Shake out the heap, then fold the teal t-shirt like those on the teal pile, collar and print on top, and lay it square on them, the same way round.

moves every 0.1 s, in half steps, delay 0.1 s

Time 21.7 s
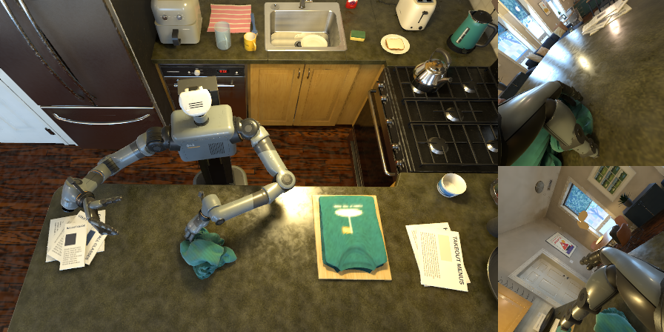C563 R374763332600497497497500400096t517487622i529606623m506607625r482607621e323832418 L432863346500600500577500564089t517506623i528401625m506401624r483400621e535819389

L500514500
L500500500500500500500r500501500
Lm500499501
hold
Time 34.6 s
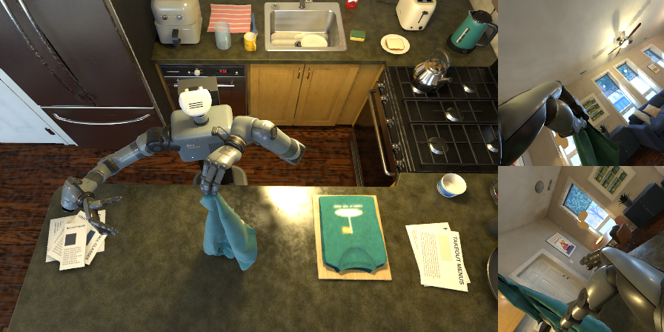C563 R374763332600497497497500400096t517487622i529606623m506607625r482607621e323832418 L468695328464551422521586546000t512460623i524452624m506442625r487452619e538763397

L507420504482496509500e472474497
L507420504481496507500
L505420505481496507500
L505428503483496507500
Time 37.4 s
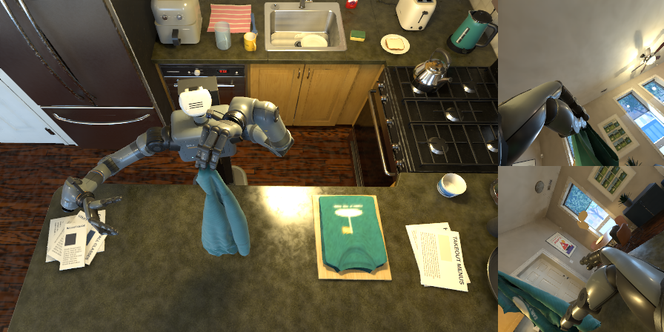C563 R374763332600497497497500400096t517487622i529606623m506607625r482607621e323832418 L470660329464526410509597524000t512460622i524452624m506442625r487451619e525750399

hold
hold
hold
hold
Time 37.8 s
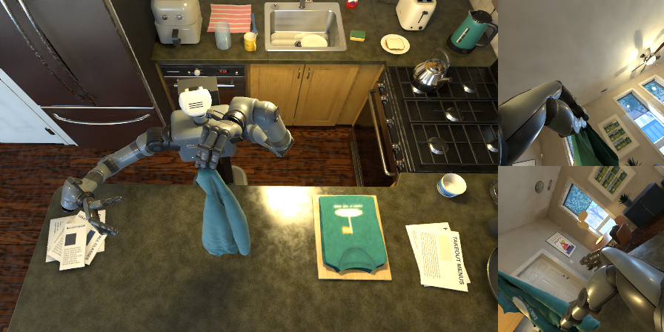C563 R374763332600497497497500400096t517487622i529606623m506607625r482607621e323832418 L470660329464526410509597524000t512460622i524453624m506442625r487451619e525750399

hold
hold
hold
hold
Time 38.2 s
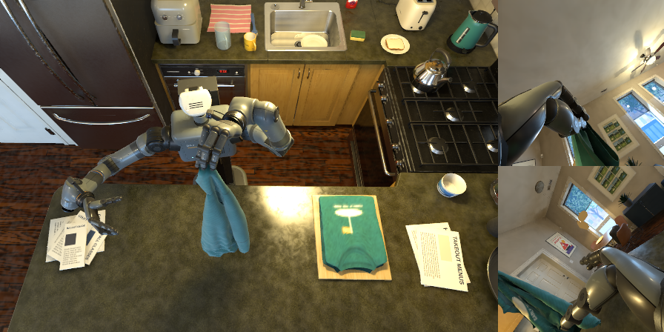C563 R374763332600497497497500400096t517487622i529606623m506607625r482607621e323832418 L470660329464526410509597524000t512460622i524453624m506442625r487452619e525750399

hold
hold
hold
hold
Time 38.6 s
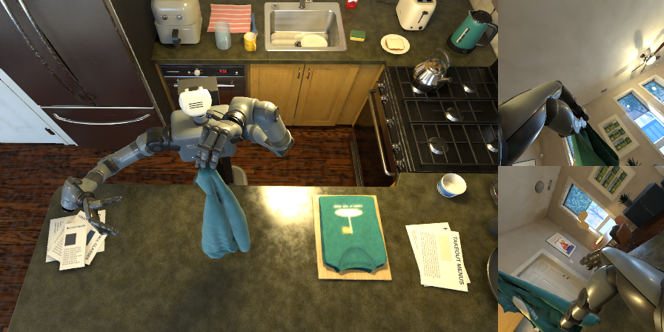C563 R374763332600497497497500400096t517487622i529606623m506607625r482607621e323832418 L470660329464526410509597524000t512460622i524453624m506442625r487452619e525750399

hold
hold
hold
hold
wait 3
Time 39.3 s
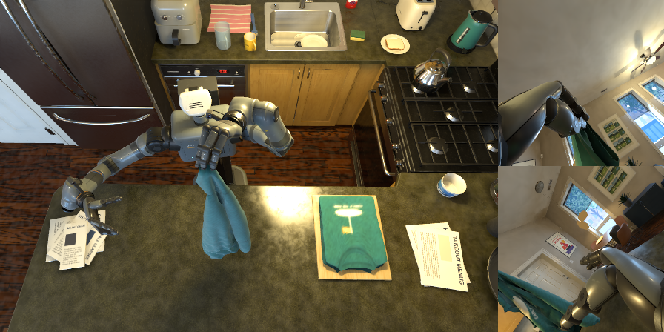C563 R374763332600497497497500400096t517487622i529606623m506607625r482607621e323832418 L470661329464526410509597524000t512460622i524453624m506442625r487452619e525750399

hold
hold
hold
hold
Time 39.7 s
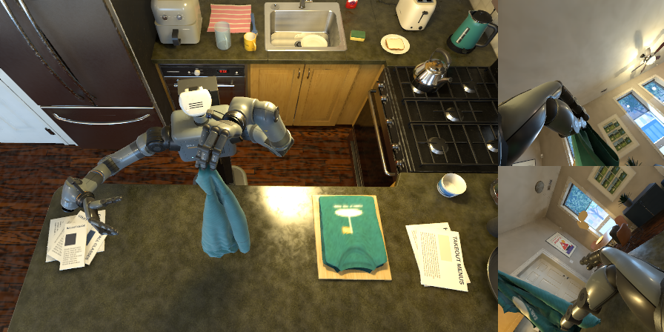C563 R374763332600497497497500400096t517487622i529606623m506607625r482607621e323832418 L470661329464526410509597524000t512460622i524453624m506442625r487452619e525750399

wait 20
R500498500
R500490500e500490500 L500490500e499494496
R501478502e501478502 L500478500e499480496
R501466502e501466502 L501466502e502466499
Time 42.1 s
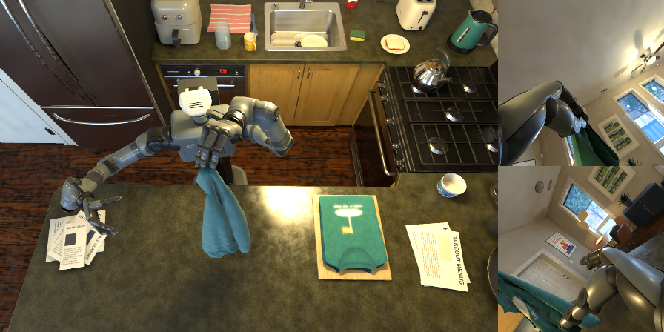C563 R374762332600497497497500400096t517487622i529606623m506607625r482607621e323831418 L470660329464525410509597524000t512460622i524453624m506442625r487452619e525749399

R501454502e499458498 L501454504e499456502
R501444502e498450494 L501444504e490448503
R501452502e498454499 L500450500e494454502
R500460500e500458500 L498458501e500460500
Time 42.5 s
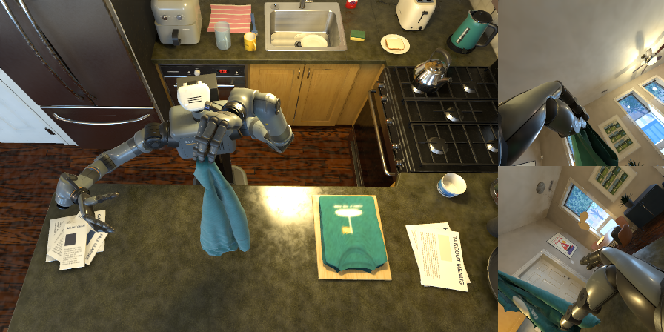C563 R374752332600497497497500400096t517487622i529606623m506607625r482607621e323822417 L471650329464526410509597524000t512460622i524453624m506442625r487452619e524740399

R500458500e500458500 L500458500e500460500
R500456500e500458500 L500456500e500458500
R501456502e500458500 L501456502e500458500
R501460502e500460500 L501460504e502460499
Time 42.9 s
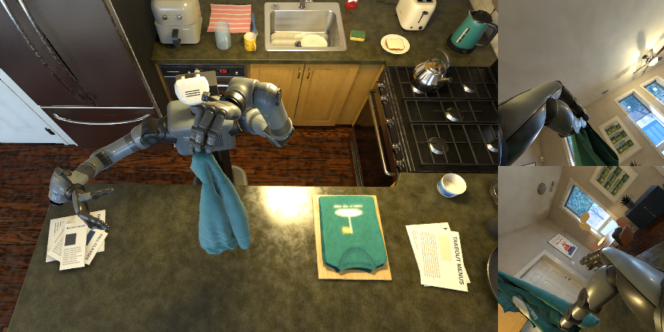C563 R374743332600497497497500400096t517487622i529606623m506607625r482607621e323812417 L470640328464526410509597524000t512460622i524453624m506442625r487452619e523730399

R501460502e500460500 L501460502e502460499
R500460500e500460500 L500458500e502460499
R500458500e500458500 L500458500e500458500
R500464500e501462502 L501464502e504462499
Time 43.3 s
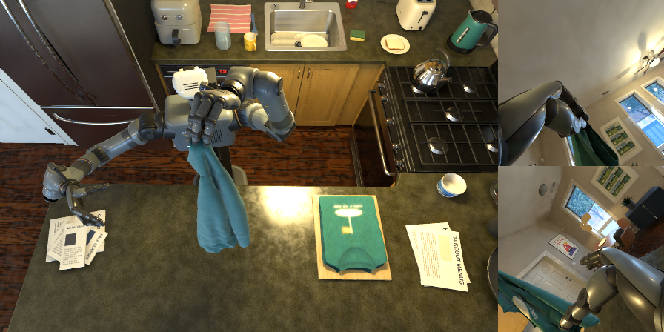C563 R374734332600497497497500400096t517487622i529606623m506607625r482607621e323803417 L471631329464526410509597524000t512460622i524453624m506442625r487452619e523721399

R500474500e503470505 L501474502e512472497
L501486502
hold
R500500500
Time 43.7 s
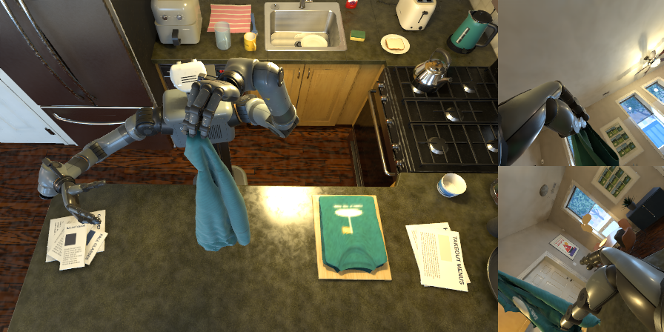C563 R374728332600497497497500400096t517487622i529606623m506607625r482607621e323797418 L470626329464525410509597524000t512460622i524453624m506442625r487452619e525715398

hold
hold
hold
hold
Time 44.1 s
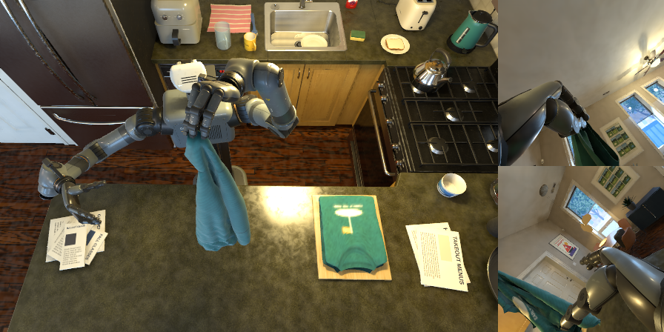C563 R374729332600497497497500400096t517487622i529606623m506607625r482607621e323797418 L470626329464526410509597524000t512460622i524453624m506442625r487452619e525715399

hold
hold
hold
hold
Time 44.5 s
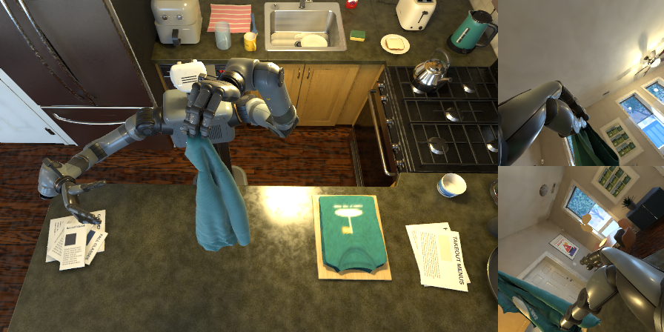C563 R374728332600497497497500400096t517487622i529606623m506607625r482607621e323797418 L471626329464526410509597524000t512460622i524453624m506442625r487452619e525715399

hold
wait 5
R503502503503500497500t500504501i500496501m500495500r500495500
R510506506509500494500t500510502i499490501m500489500r501490500
R514512507514500492500t500510501i499489501m500488500r501488500
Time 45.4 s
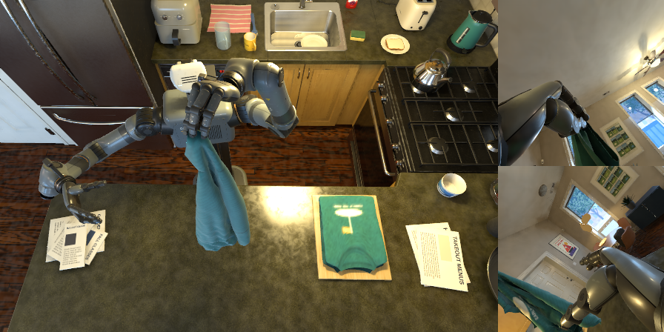C563 R375729332600495496496502400096t517490623i529603624m506604625r482603621e323797418 L470626329464526410509597524000t512460622i524453624m506442625r487452619e525715399

R519518509518502489500t500512500i499488500m500488500r501489500
R524522512521502486500t500511500i499490500m500489500r501489500
R528524513522502484500t500510501i500494500m500497500r501494500
R530526513524502483500t500503500i500499500m500499500r500499500
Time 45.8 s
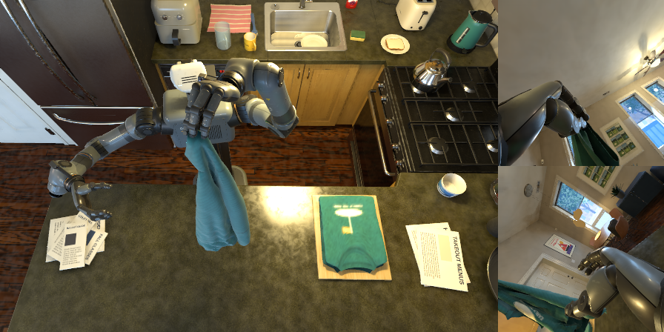C563 R380733334599486494496516401067t517505624i527588625m506588625r484589621e323799423 L471626329464526410509597524000t512460622i524453624m506442625r487452619e525715399

R530526513524500483500t500506500i500498500m500498500r500499500
R532526512524500483500t501518498i499490499m500493499
R533530514525502485500t500502500i500498500m500499500r500498500
R533530514525502485500t499494500i500502500m500501500
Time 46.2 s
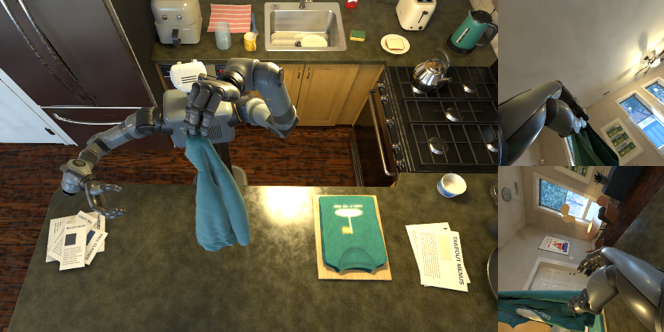C563 R386738336596474489499535406049t518517623i527581624m506585624r484587621e323801429 L471626329464526410509597524000t512460622i524453624m506442625r487452619e525715399

R535528513524500483500m500502500
R535530513524500483500
R535532513524502483500t500498500i500501500
R537532513524502483500
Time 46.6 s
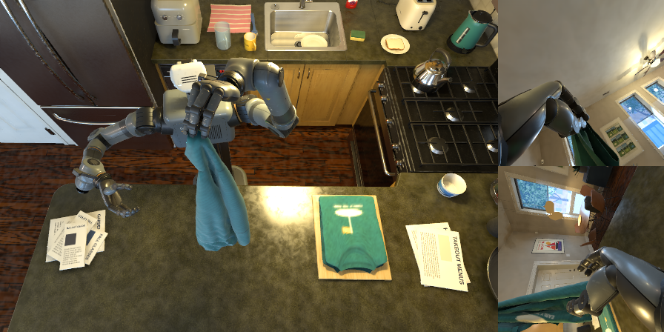C563 R394745339592464482504551414062t516508624i527585625m506587624r484586621e323801436 L471626329464526410509597524000t512460622i524453624m506442625r487452619e525715399

R537530513524500483500
R539532512524498483500
R539534512521494480500e501498510
R540534510517492479500e506514507
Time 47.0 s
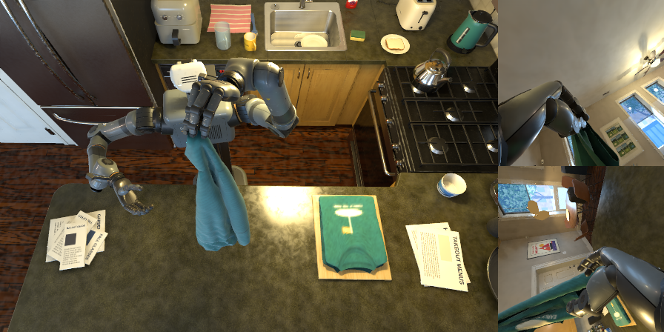C563 R402752341586456476512565425062t516507624i527586625m506587624r484586621e322799441 L471626329464526410509597524000t512460622i524453624m506442625r487452619e525715399

R540536510517490477500
R542536511517490477500
R542536511515490477500
R542536511515490477500
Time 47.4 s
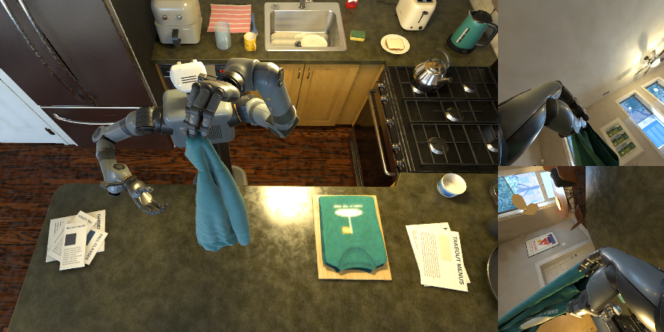C563 R411759343579443475530570435062t516507624i527586625m506587624r484586621e325804441 L470626329464526410509597524000t512460622i524453624m506442625r487452619e525715399

R544538511517490477500
R547540512517490479500
R547542512517490479500
R547542512517490477500
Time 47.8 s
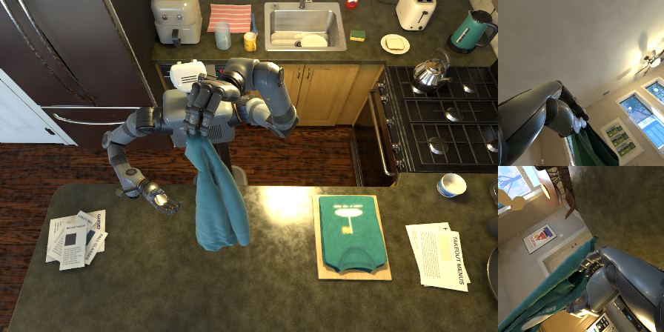C563 R421768346569433473547570446062t516507624i527586625m506587624r484586621e331814441 L471626329464526410509597524000t512460622i524453624m506442625r487452619e525715399

R546540510515490477500
R542536509515492479500
R538532508514492484500
R529526509509494487500
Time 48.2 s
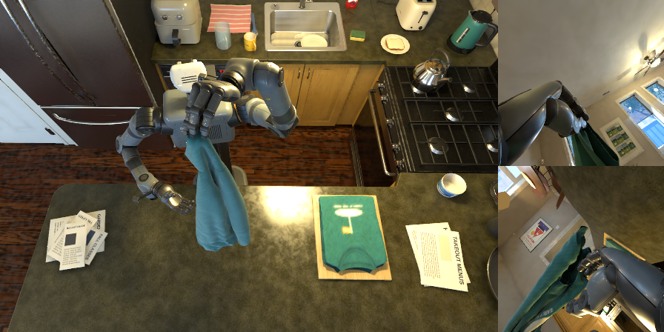C563 R431776348559425469562566458062t516507624i527586625m506587624r484586621e342824443 L471626329464526410509597524000t512460622i524453624m506442625r487452619e525715399

R520518505506496492500
R509508502503498497500
R502502501
hold
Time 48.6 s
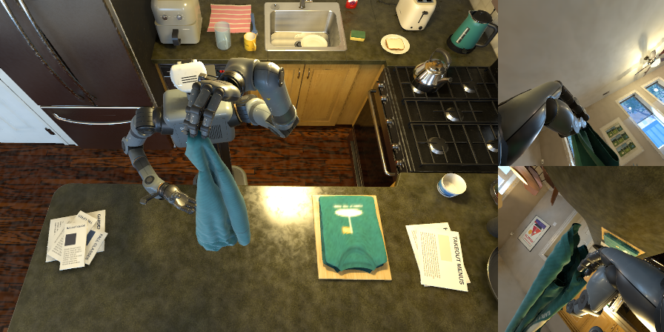C563 R434780348556423468566564462062t516507624i527586625m506587624r484586621e348828445 L471626329464526410509597524000t512460622i524453624m506442625r487452619e525715399

R498500501500500500500
hold
hold
hold
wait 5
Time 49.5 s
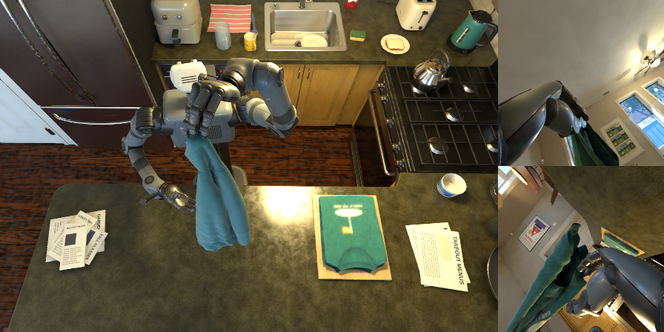C563 R434780348556423468566564462062t516507624i527586625m506587624r484586621e348828445 L471626329464526410509597524000t512460622i524453624m506442625r487452619e525715399

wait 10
Rt500499500i500502500
Rt500494500i501507501m500504501r501492499
Rt500487500i501514500m500511501r502469487
Rt500483499i501513500m500516501r503459468
Rt501486498i501512498m500516499r502466455
Rm500510499r501485464
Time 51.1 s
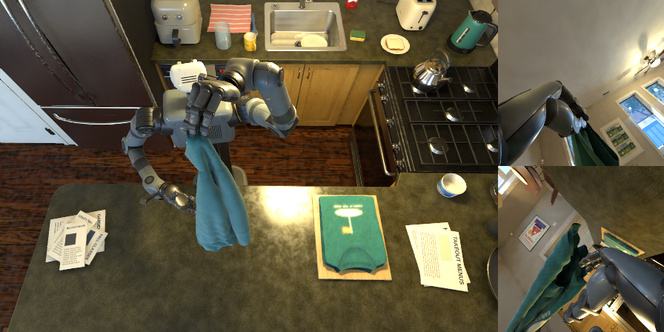C563 R434780348556423468566564462092t516492623i529602625m506600626r487548598e348828445 L471626329464526410509597524000t512460622i524453624m506442625r487452619e525715399

hold
Rt500499500r500499493
Rr500500495
hold
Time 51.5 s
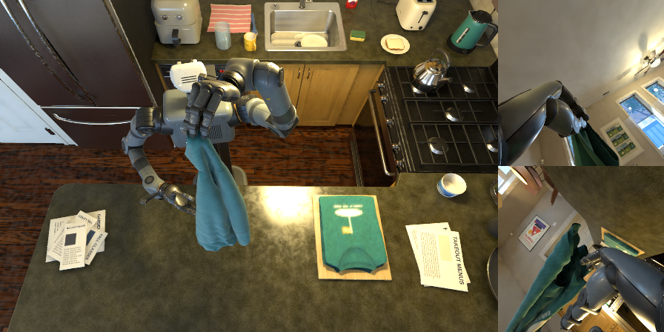C563 R434780348556423468566564462096t517487622i529606624m506607625r487540570e348828445 L471626329464526410509597524000t512460622i524453624m506442625r487452619e525715399

hold
R507496496t500505502i500498501m500497500
R514492492499500498500t500510502i499492501m500492500
R521488486t500513501i499489501m500488500
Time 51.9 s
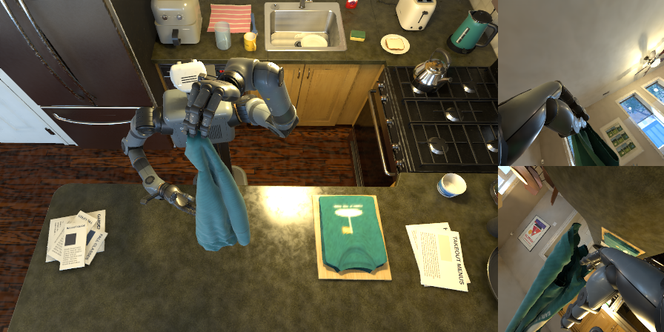C563 R435779348555423468566564462096t517490623i529604624m506605624r487540567e348828444 L470626329464526410509597524000t512460622i524453624m506442625r487452619e525715399

R526484481499500496500t500512500i499488500m500488500
R533478477t500511500i499489500m500488500
R537474476497500497500t500504500i500498500m500497500
R539474475497500497500t500518499i499491500m500490499r500500498
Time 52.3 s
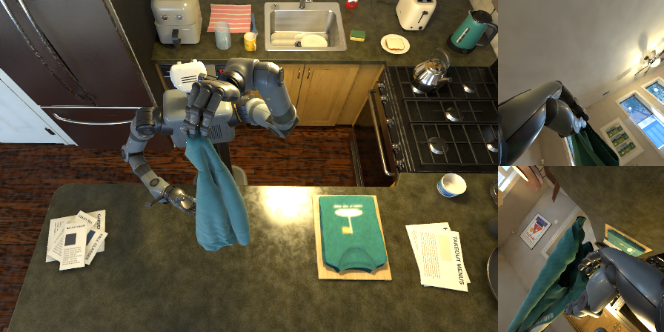C563 R441775343554421469568562461068t517505624i527589625m506590625r487540567e349829435 L471626329464526410509597524000t512460622i524453624m506442625r487452619e525715399

R537474476499500496500t499503500i500496500m500496500r500501500
R537474477499500496500t500511500i500494500m500494500r500500499
R538472479499500496500t500494500i500501500m500500501r500500501
R538470479497500497500i500501500
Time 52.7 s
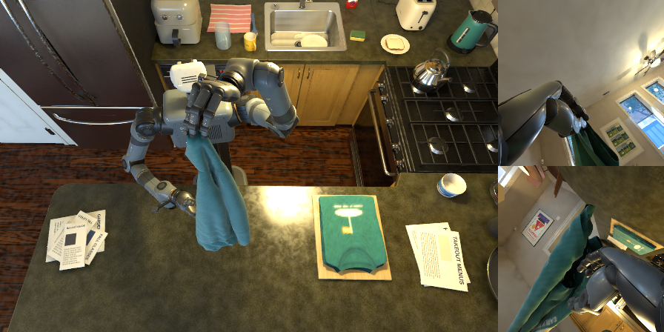C563 R450769338551419471570559459052t517515624i527584625m506584624r487540566e353829421 L471626329464526410509597524000t512460622i524453624m506442625r487452619e525715399

R536470480497500497500m500501500
R535472484499500496500
R529476486499500496500
R520482490
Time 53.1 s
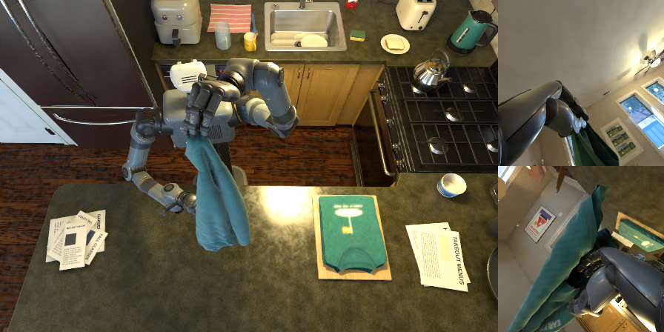C563 R458762333548417472572555458060t517509623i527585625m506585625r487540567e357827408 L471626329464526410509597524000t512460622i524453624m506442625r487452619e525715399

R513486494499500498500
R506494498
hold
hold
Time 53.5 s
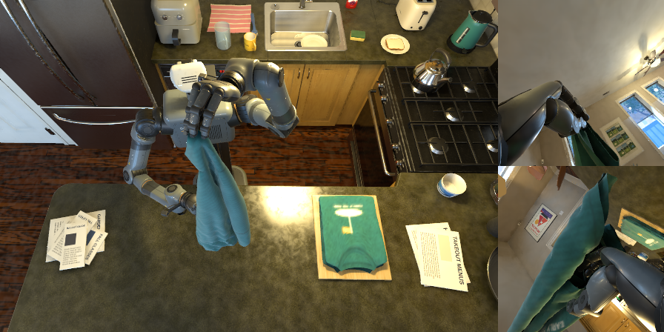C563 R460760332547416473573554458060t517508623i527585625m506585625r487540567e359826404 L471626329464526410509597524000t512460622i524453624m506442625r487452619e525715399

R500500500
hold
hold
hold
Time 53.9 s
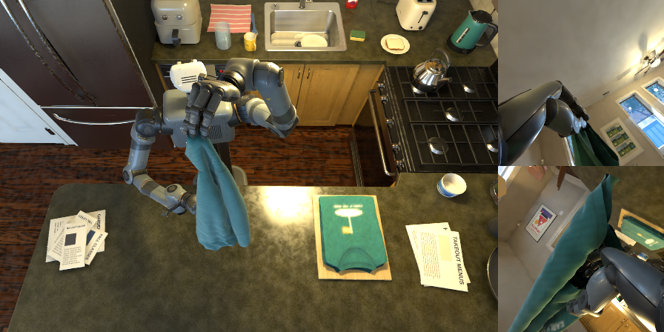C563 R460760332547416473573554458060t517508623i527585625m506585625r487540567e359826404 L471626329464526410509597524000t512460622i524453624m506442625r487452619e525715399

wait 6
R500494500
R500486500
R502478501
R502474501
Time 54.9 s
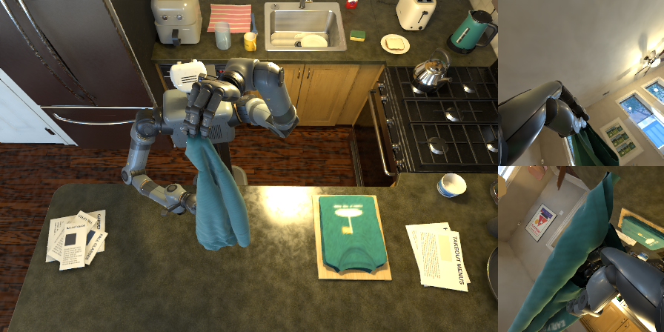C563 R460759332547416473573554458060t517508623i527585625m506585625r487540567e357824402 L471626329464526410509597524000t512460622i524453624m506442625r487452619e525715399

R502468499
R504464499
R504466499
R502470499501498502500
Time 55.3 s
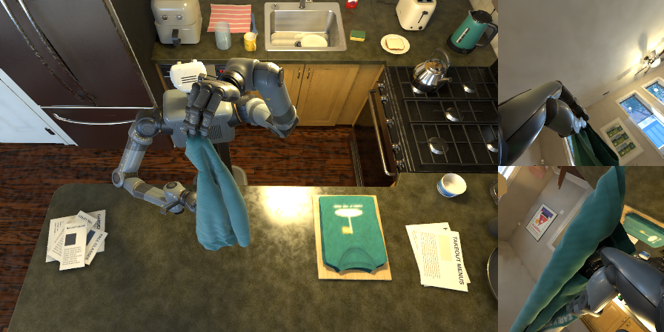C563 R461752332547416473573554458060t517508623i527585625m506585625r487540567e352814393 L471626329464526410509597524000t512460622i524453624m506442625r487452619e525715399

R502478501
R501484502
R500490500
hold
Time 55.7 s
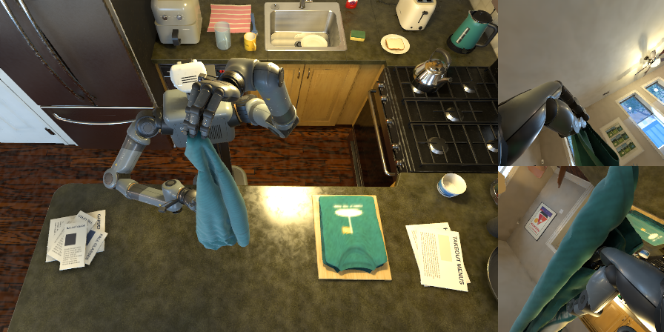C563 R461747331547416473573555459060t517508623i527585625m506585625r487540567e348806388 L471626329464526410509597524000t512460622i524453624m506442625r487452619e525715399

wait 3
Rt500503500i500499500m500498500
Rt500506500i500496500m500495500
Rm500495500
Rt500505500i500495500m500495500
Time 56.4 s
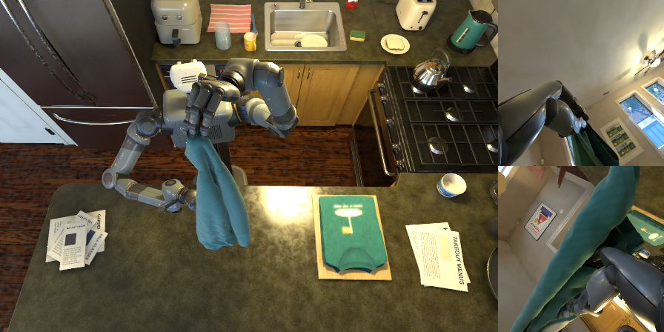C563 R461746331548416473573555459056t517511623i527584625m506583625r487540567e348805387 L471626329464526410509597524000t512460622i524453624m506442625r487452619e525715399

Rt500504500i500495500m500495500
Rt500504500i500495500m500495500
Rt500504500i500495500m500495500
Rt500503500i500495500m500495500
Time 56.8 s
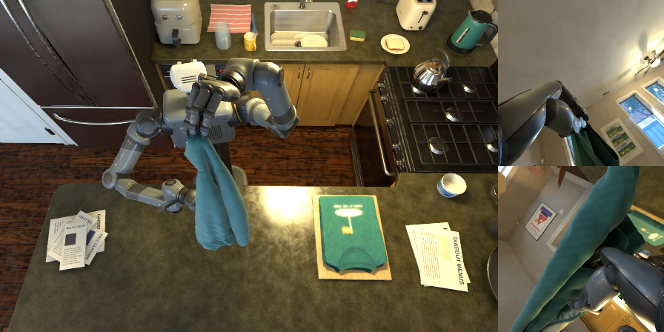C563 R461746331548416473573555459044t517516624i526577625m506576625r487540567e348805387 L471626329464526410509597524000t512460622i524453624m506442625r487452619e525715399

Rt500504500i499495500m500495500
Rt500504500i499494500m500495500
Rt500504500i499494500m500495500
Rt500504500i499494500m500495500
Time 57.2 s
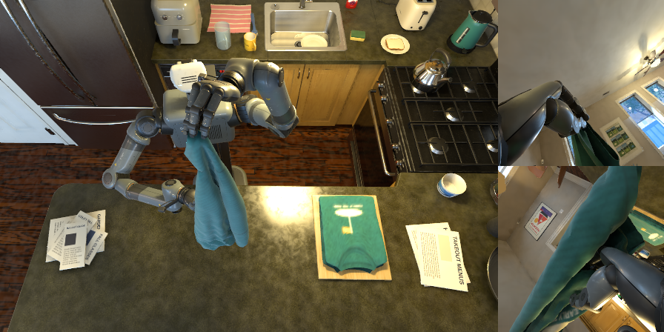C563 R461746331548416473573555459033t517521624i526571625m506570625r487540567e348805387 L471626329464526410509597524000t512460622i524453624m506442625r487452619e525715399

Rt500504500i499494500m500495500
Rt500504500i499494500m500495500
Rt500504500i499494500m500495500
Rt500504500i499494500m500495500
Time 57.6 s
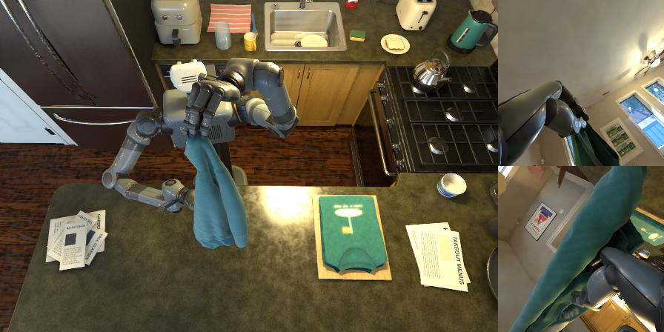C563 R461746331548416473573555459022t517525624i525563625m506564625r487540567e348805387 L471626329464526410509597524000t512460622i524453624m506442625r487452619e525715399

Rt500505500i499494500m500495500
Rt500505500i499493500m500495500
Rt500505500i499493500m500495500
Rt500505500i499493499m500494500
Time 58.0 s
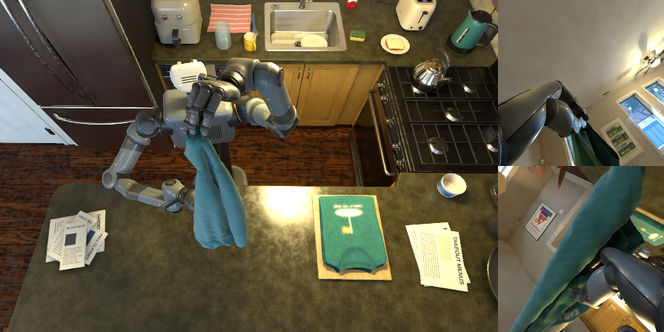C563 R461746331548416473573555459009t517531624i524556625m506558625r487540567e348805387 L471626329464526410509597524000t512460622i524453624m506442625r487452619e525715399

Rt499505500i499494498m500494500
Rt499505500m500494500
Rt500506500m500495500
Rt500507500
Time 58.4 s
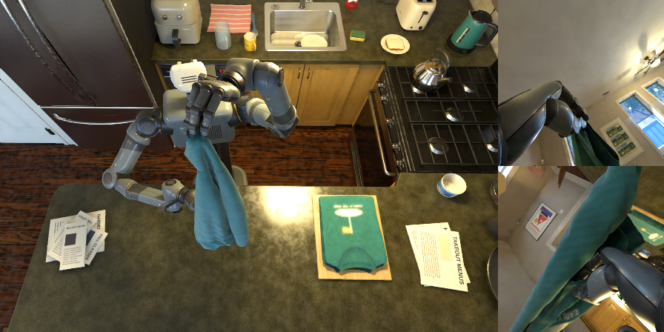C563 R461746331548416473573555459000t516535624i524550624m506551625r487540567e348805387 L471626329464526410509597524000t512460622i524453624m506442625r487452619e525715399

Rt501508499
Rt502515495i499494498m500492496r500500499
Rt504530487i499485494m500485491r500500497
Rt507541477i498478490m500479486
